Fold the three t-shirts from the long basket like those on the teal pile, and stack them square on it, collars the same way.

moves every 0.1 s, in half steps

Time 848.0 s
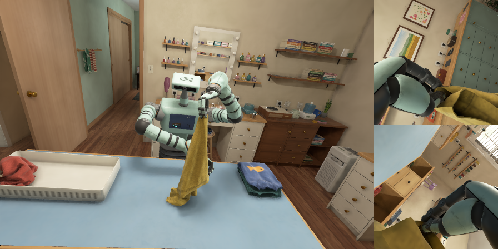C524 R540638418499512401600501499000t513534606i520541605m506541607e450603465 L527559407502587450560539570000t515458600i519450606m504459603e579579480

R512486529512510498500
R513484527512510498500
R513484527511508500500
R511484526511508500500
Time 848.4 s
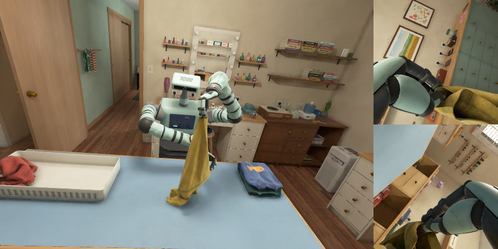C524 R543636424493521403600500492000t513534606i520541605m506541607e455601465 L527559407502587450560539570000t515458600i519450606m504459603e579579480

R506490517506506500500
R501494509
hold
hold
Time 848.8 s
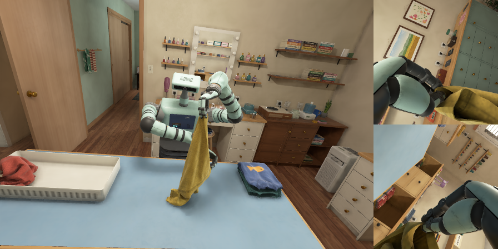C524 R543635427490524403599501490000t513534606i520540605m506541607e457600465 L527559407502587450560539570000t515458600i519450606m504459603e579579480

hold
hold
hold
hold
hold
